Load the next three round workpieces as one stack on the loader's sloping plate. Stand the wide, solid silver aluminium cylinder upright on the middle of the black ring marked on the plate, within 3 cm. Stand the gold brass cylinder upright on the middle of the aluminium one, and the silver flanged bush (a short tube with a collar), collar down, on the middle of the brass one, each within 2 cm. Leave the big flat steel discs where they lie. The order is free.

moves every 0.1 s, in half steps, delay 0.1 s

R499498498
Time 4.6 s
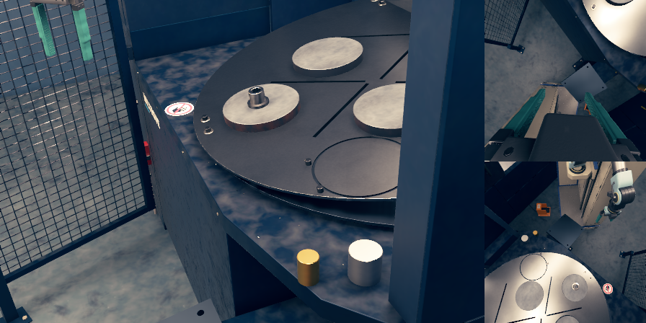C532 R411603523500600500591500458080e387517439

R499504498
R500516500e500518500
R502532499e500536500
R502546499e500544500
R499548498e501542502
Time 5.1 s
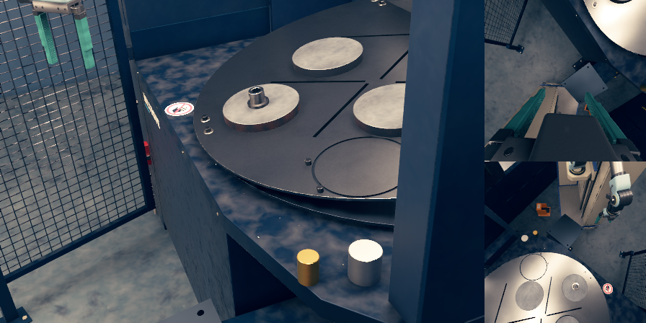C532 R411610523500600500591500458080e387523439

R499546498e501542502
R499540498e500540500
R500538500e500540500
R500534500e499540498
R501524497e498538497
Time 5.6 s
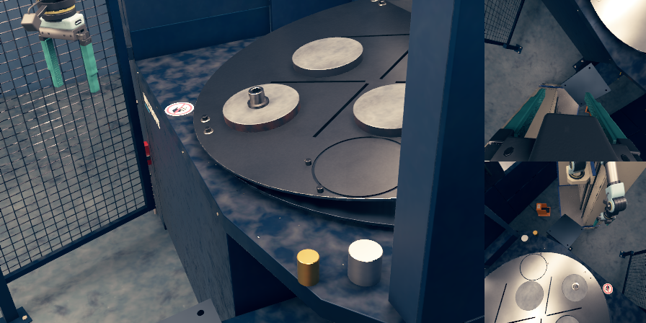C532 R411622523500600500591500458080e387534439

hold
R500500500
hold
hold
hold
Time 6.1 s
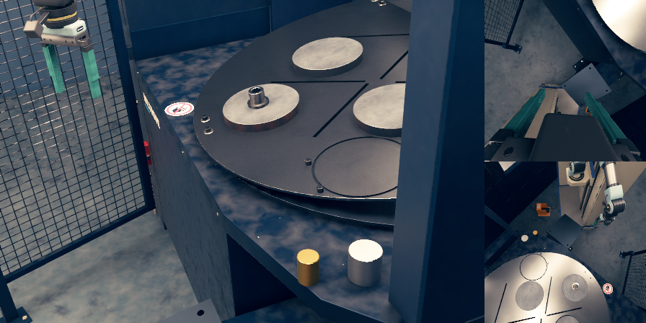C532 R411623523500600500591500458080e387537439

R518506487502502499500e513496490
R539514475503504498500e526494481
R562520464504506495500e534490471
R576528456506508494500
R588534449508512493500
R591534450508514491500
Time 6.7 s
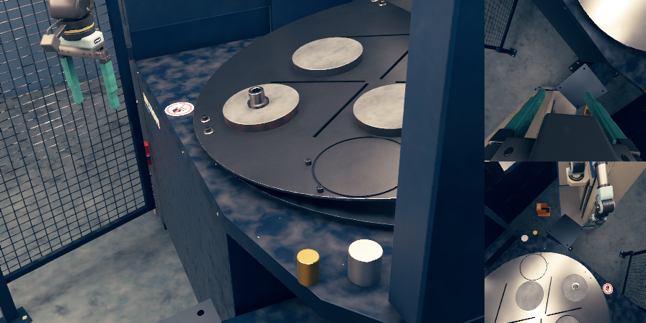C532 R426629514504600504588498453080e394534432

R595534448507516489500
R594536446510516490500
R595536448512518489500
R593534449511518487500
R593534449511518487500
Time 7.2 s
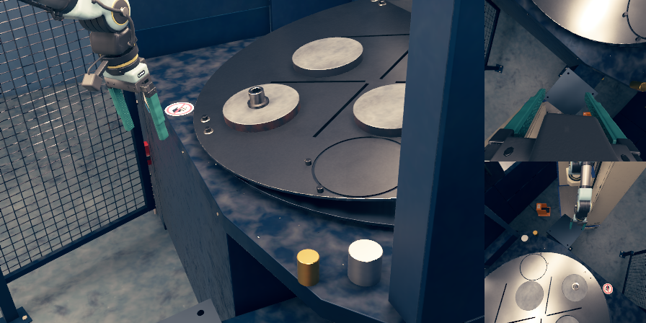C532 R451639501515598511580495440080e399533427

R593534449511520487500
R595534448511520487500
R593532449513520486500
R596532447513520486500
R595534448512520489500
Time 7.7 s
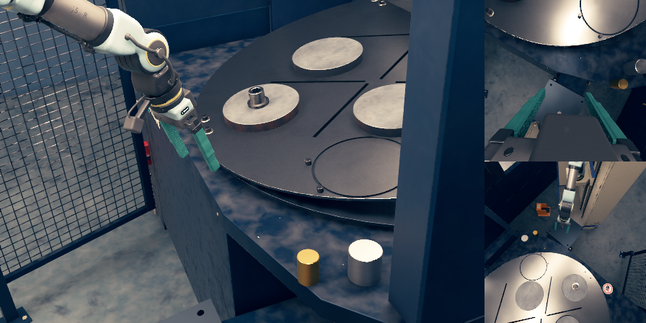C532 R477648487529594518566494426080e407535426

R595534448512520489500
R592532447511518487500
R594532446511518487500
R592532447511518487500
R592534447511516487500
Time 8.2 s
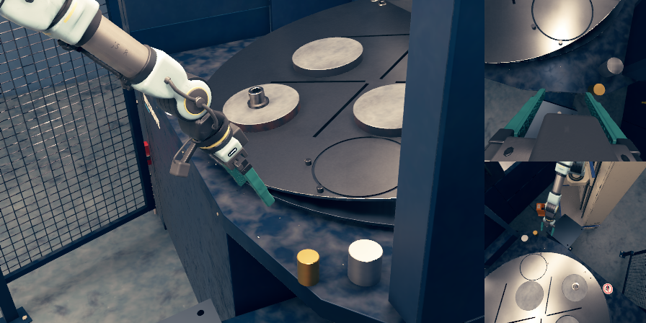C532 R503658472542588521551496414080e420541425

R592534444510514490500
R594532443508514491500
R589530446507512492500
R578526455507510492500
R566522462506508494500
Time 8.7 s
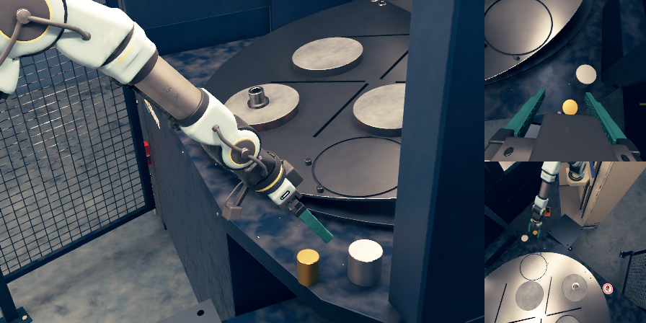C532 R528667458553582522540499408080e438551419

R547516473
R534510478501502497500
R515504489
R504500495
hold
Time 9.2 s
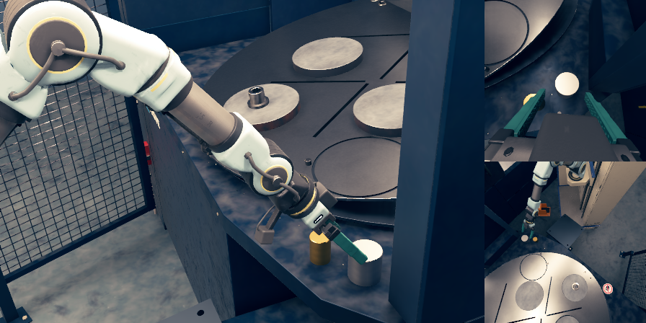C532 R537671452555581522537500407080e444555416

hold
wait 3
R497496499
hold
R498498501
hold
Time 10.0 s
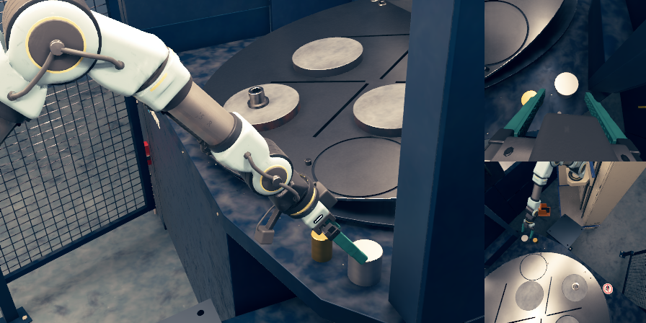C532 R537670453555581522537499407080e443554416

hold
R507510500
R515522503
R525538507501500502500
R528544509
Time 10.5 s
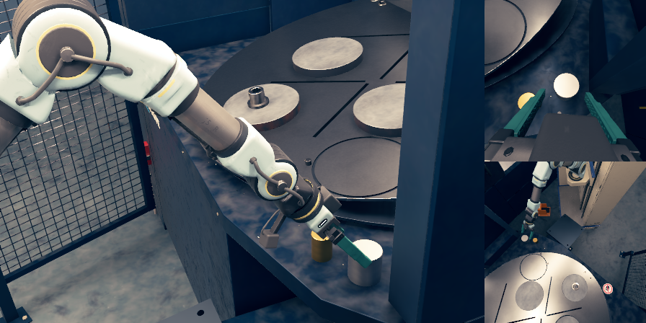C532 R540675453555581522537500407080e447559417

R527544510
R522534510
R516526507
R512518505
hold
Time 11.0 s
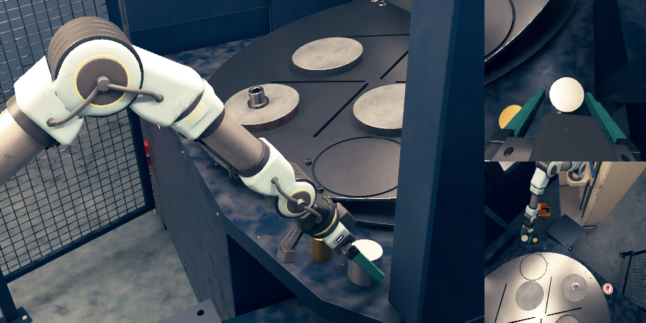C532 R546685456554581522537500407080e454568419

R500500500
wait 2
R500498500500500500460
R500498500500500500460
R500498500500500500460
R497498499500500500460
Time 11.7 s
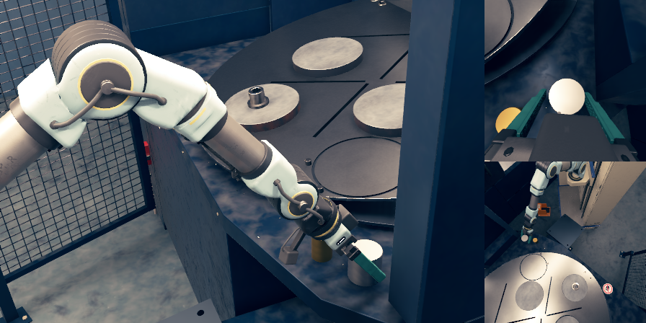C532 R546685456555581522537500407067e454568419

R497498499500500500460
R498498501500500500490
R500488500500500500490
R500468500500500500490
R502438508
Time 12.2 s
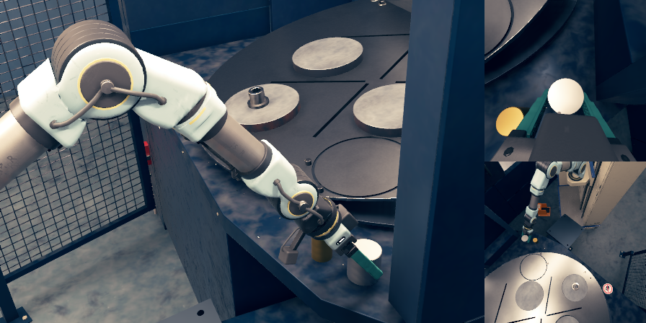C532 R546684456554581522537500407059e453567419

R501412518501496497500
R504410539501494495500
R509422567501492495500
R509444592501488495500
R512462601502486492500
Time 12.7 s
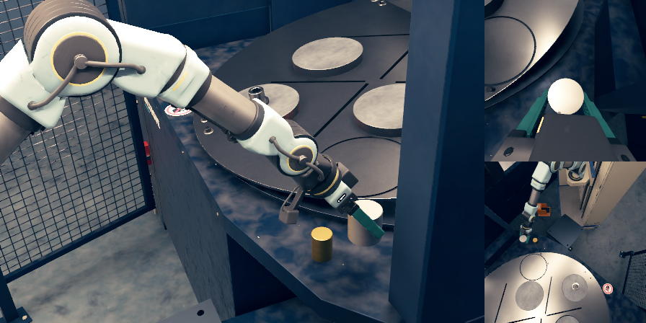C532 R548664467555580525542500409059e446560422

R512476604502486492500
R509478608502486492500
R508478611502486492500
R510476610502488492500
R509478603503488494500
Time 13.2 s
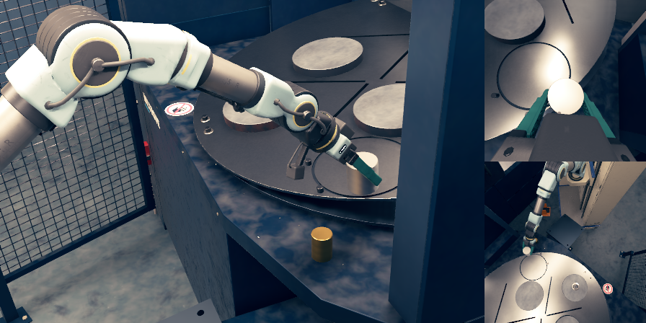C532 R551659497556576533553498415059e447570435

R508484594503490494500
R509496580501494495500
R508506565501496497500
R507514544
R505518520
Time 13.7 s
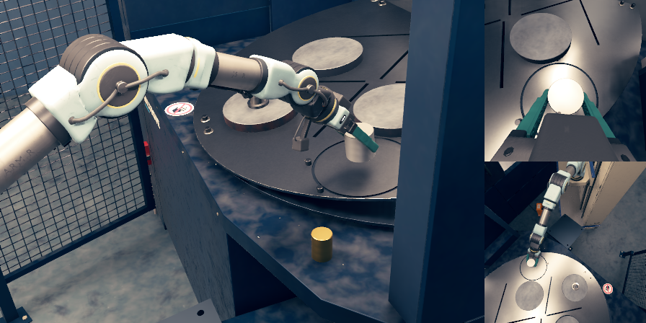C532 R553658519557573538559497419059e449584445

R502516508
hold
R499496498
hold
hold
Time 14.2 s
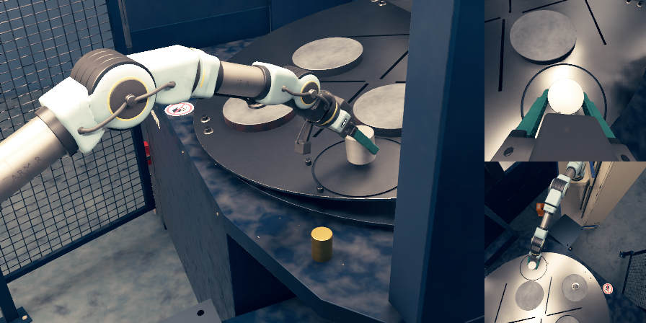C532 R554662521557573538559497419059e449587446

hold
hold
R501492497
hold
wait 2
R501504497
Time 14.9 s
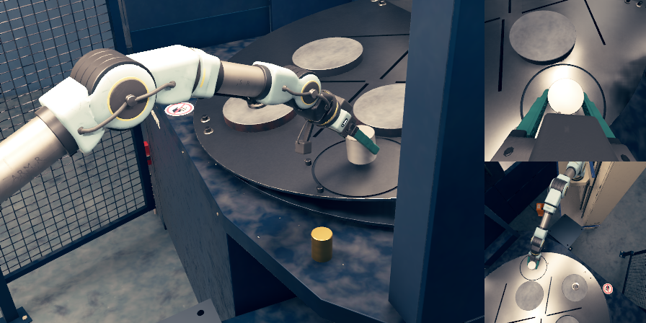C532 R554661521557573538559497419059e450587446

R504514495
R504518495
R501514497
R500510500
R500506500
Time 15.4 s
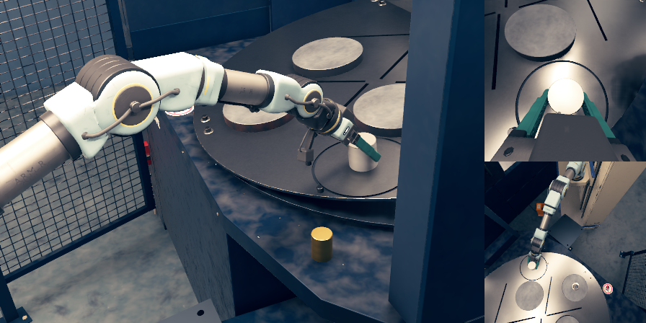C532 R555666520557573538559497419059e451590446

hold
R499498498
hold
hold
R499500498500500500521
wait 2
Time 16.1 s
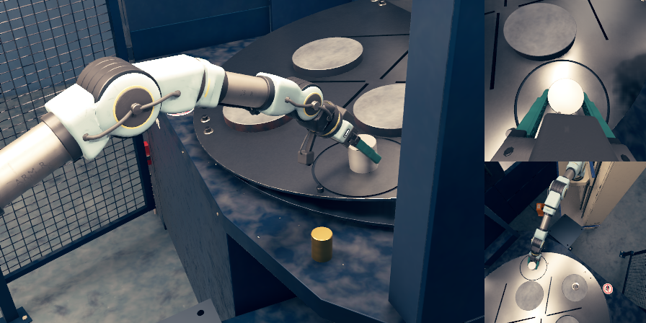C532 R556667520557573538559497419063e451590446

hold
hold
hold
hold
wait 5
R488484491
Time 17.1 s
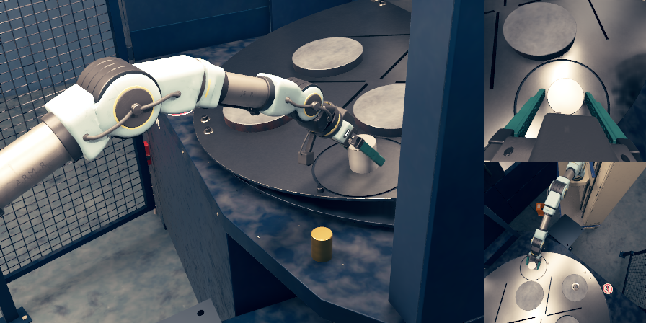C532 R556667520557573538559497419080e451590446

R476468482
R461446469
R449440456
R440444440499504503500
R436466426497506506500
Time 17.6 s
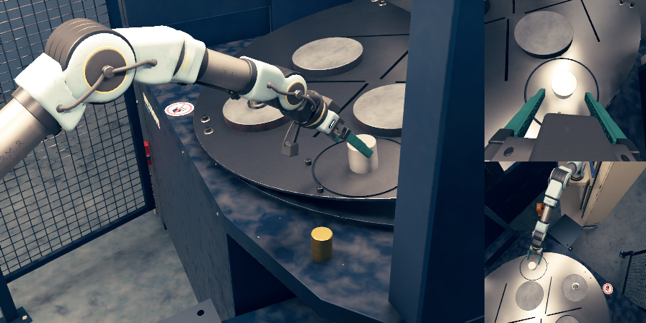C532 R544655510557573538558497418080e442568440

R439492418498508508500
R442514409498508508500
R450536409498508508500
R455546410496508509500
R457550414496508509500
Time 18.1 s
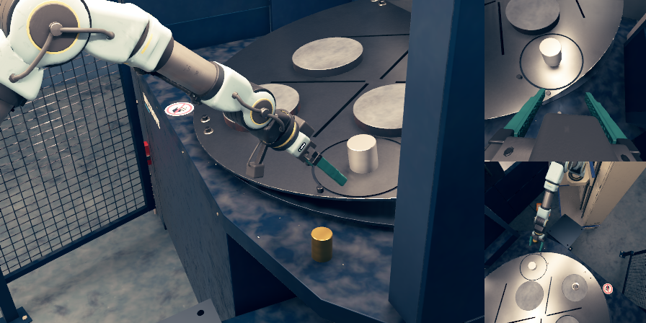C532 R530660487554578532552499415080e436554430

R460548415498508508500
R464542426499506505500
R472534435498504504500
R480524454
R485516470
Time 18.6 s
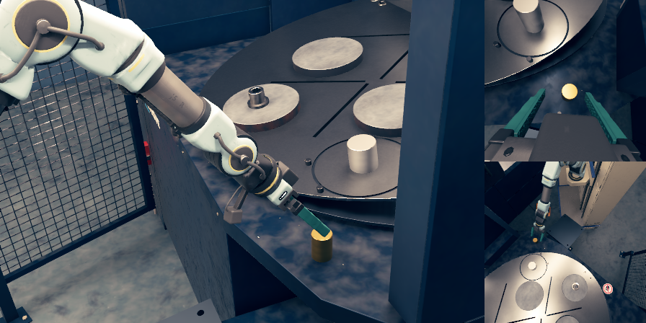C532 R521671468552580528548500412080e437551423

R491508484500502500500
R497502495
R499500498
hold
R500500500
R506510503
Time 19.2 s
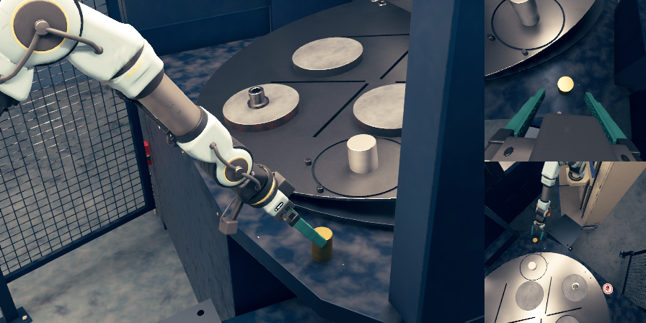C532 R520672466553580528547500412080e437551422

R516522507
R524536509499500503500
R529542514
R526540513
R519532510
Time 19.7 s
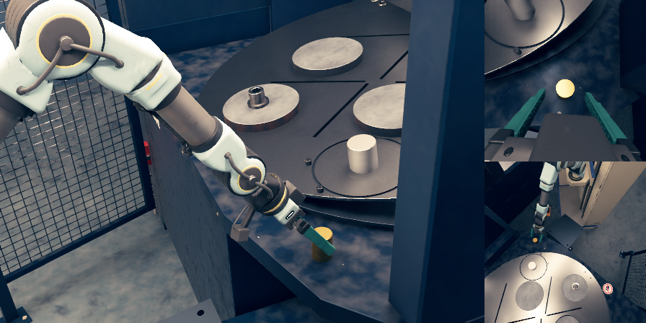C532 R526681469551581527547500412080e444560425

R516522507
R510514506
R504506502
R500502500
hold
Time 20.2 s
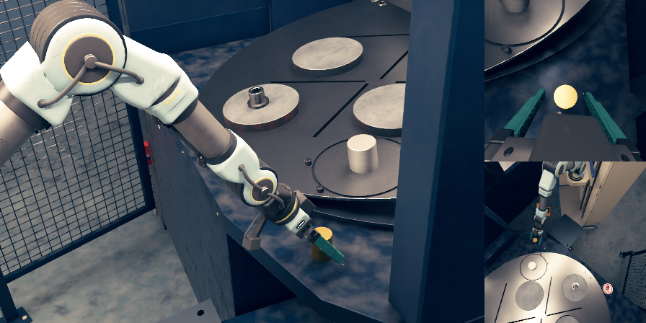C532 R529686471552581527547500412080e447564427

hold
R499498498500500500460
R499498498500500500460
R500498500500500500460
R500498500500500500460
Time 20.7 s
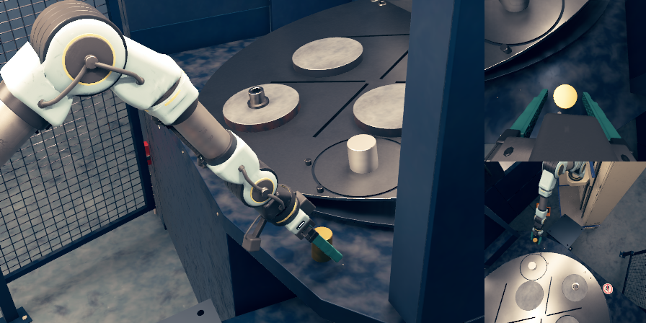C532 R529686470552581527547500412061e447564427

R500498500500500500460
R499498498500500500460
R499498498500500500460
R499498498500500500490
R499494498500500500490
R499480498500500500490
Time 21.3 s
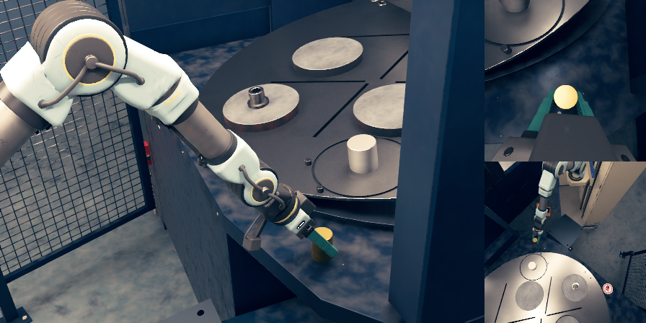C532 R529686470551581527547500412039e447564427

R500458500
R502426503501498497500
R502404508502496496500
R508394521501496495500
R518398538501494495500
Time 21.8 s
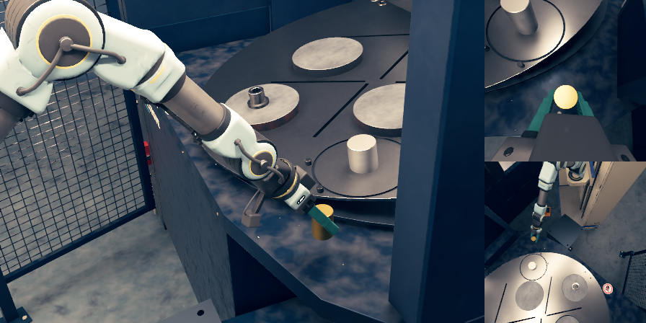C532 R530667472552580529549499413039e440554423

R526414561503494494500
R537428576502494492500
R541446587502492492500
R546456591502492492500
R546462591504492491500
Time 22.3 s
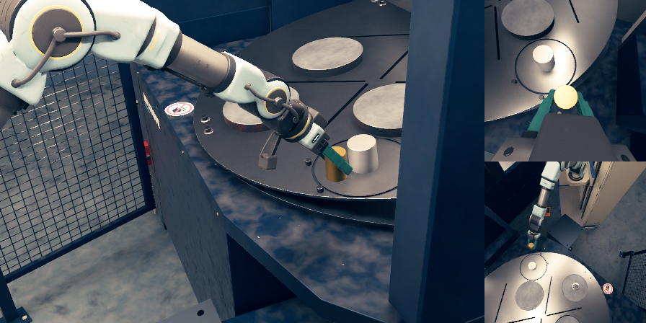C532 R540651493555577534555498416039e439557429

R542462593505492493500
R542468584503494494500
R539474579501496495500
R533488564
R526498549502498496500
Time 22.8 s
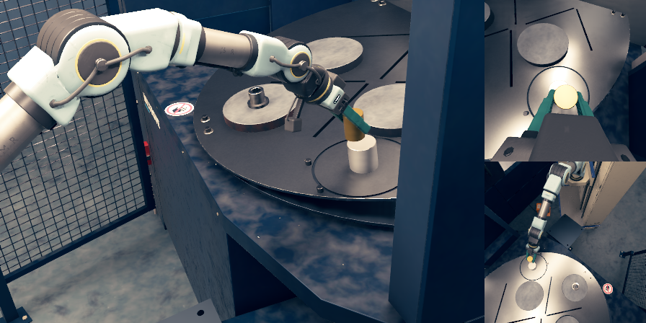C532 R551645516556574537558496419039e445573440

R516510528
R508514509
R503508501
hold
R498494497
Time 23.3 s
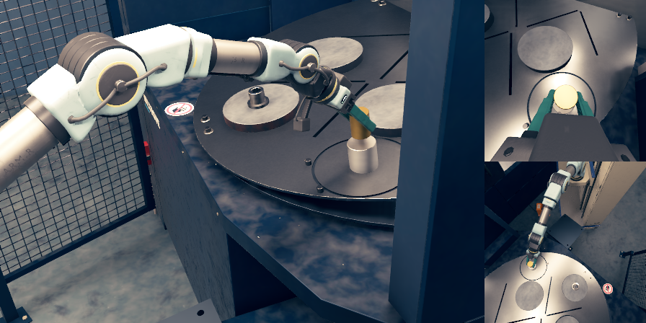C532 R554648520557573538559497419039e448579443

hold
R499496498
R500504500
R502512499
R502512499
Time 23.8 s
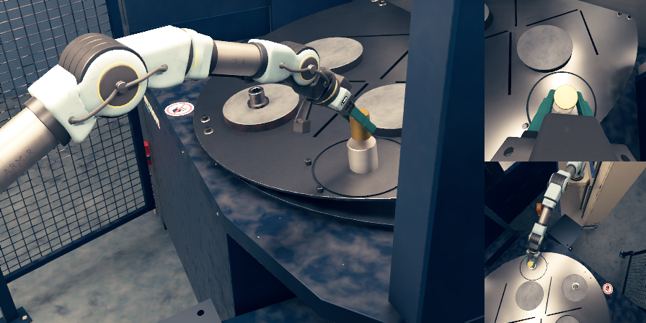C532 R554651520557573538559497419039e448581443

R499510498
R497508499
R499506498
hold
hold
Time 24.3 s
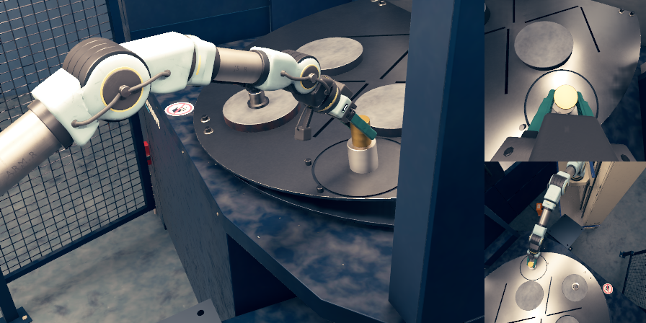C532 R554653520557573538559496419039e449582443

R500500500500500500540
hold
R497502499
hold
hold
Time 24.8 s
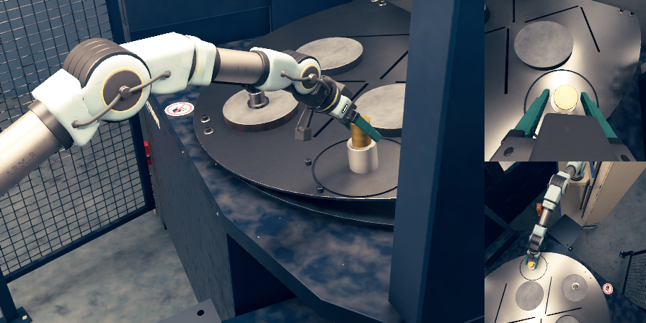C532 R554653520557573538559496419072e449582444

hold
hold
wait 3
R488484491
R477468483
R459446477
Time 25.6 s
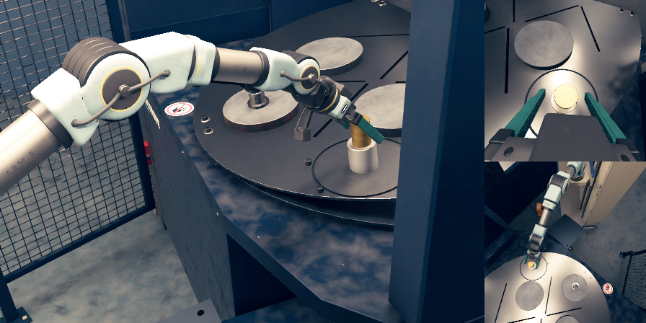C532 R553652519557573538559496419079e447577442

R442440480502498499500
R428438503504494495500
R420454533505490493500
R424480560508488491500
R434502577510486490500
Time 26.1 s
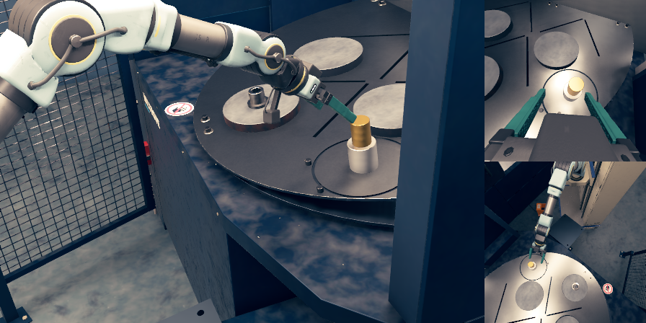C532 R535638521558568544563497422079e433560440

R442518587512486489500
R445522592513484486500
R447524593513484486500
R449520592513482486500
R446522591513482486500
